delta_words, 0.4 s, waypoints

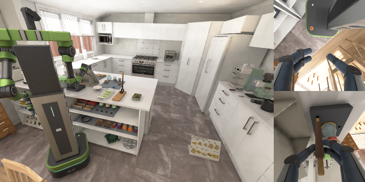R -810 584 1634, -59 80 12, -23 -2 -97, 15, tips 0 -16 145, 12 16 146, -12 16 146. L -1092 841 1010, 0 100 0, 46 0 -89, 40, tips 0 29 145, 12 -28 146, -12 -28 146. Base. Camera 1675, 2 44 90, 100 -4 0

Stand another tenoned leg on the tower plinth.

R left 2 down 18 near 3 tipaway 1 cw 1 tipright 1 close 14t500513496i500489496m500490496 L right 0 open 1t500500500i500501500m500501500 B500500500
